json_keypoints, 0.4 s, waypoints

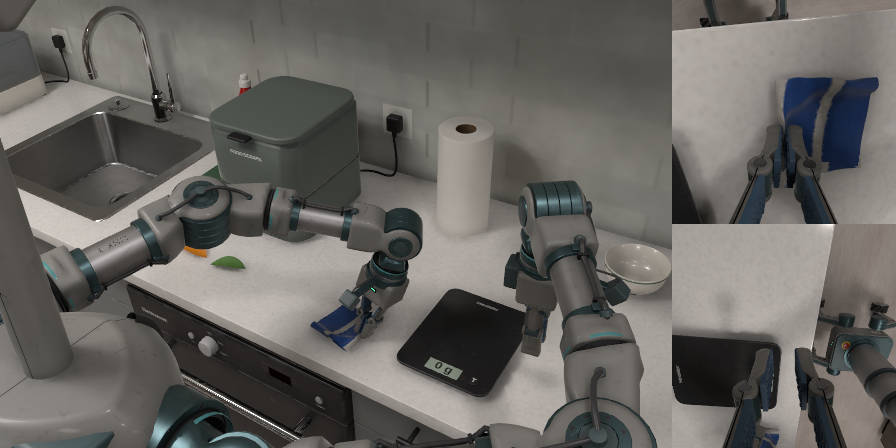R 470 -379 182, 0 0 -100, -99 -13 0, 19. L 503 -69 23, -15 27 -95, 19 95 24, 2. Base. Camera -233 -583 888, 65 49 -58, 56 -82 -7
{"right": {"points": [470.5, -379.7, 301.7, 489.0, -377.1, 181.6, 450.8, -381.9, 181.8]}, "left": {"points": [521.6, -101.1, 136.8, 505.4, -57.8, 25.4, 501.1, -79.2, 20.0]}, "base": [0.0, 0.0, 0.000]}

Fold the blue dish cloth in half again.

{"right": {"points": [471.5, -379.8, 301.4, 489.7, -376.6, 181.3, 451.5, -381.5, 181.6]}, "left": {"points": [521.7, -100.7, 134.4, 505.4, -58.9, 22.6, 501.7, -77.9, 17.8]}}
